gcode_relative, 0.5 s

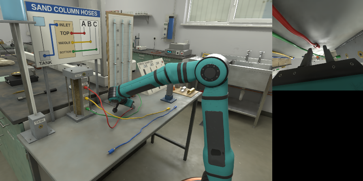R 693 -90 847, 6 -76 -65, 100 7 0, 36. Base. Camera 26 725 1371, 57 -74 -36, -78 -62 4

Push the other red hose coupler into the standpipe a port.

G91 G1 X-0.4 Y0.3 Z-8.3
